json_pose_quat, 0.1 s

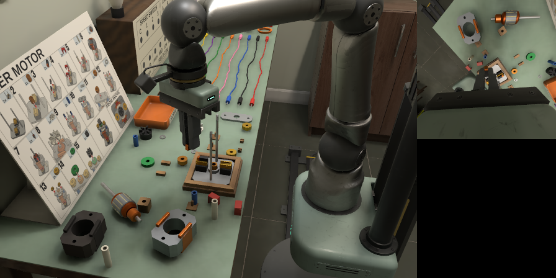R 369 280 155, -4 7 -100, 85 -53 -7, 7. Camera 210 873 597, 17 -80 -58, -98 -20 0
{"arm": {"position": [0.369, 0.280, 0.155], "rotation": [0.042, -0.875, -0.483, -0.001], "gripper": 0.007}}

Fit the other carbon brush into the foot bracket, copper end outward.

{"arm": {"position": [0.359, 0.263, 0.172], "rotation": [0.040, -0.760, -0.649, -0.029], "gripper": 0.006}}
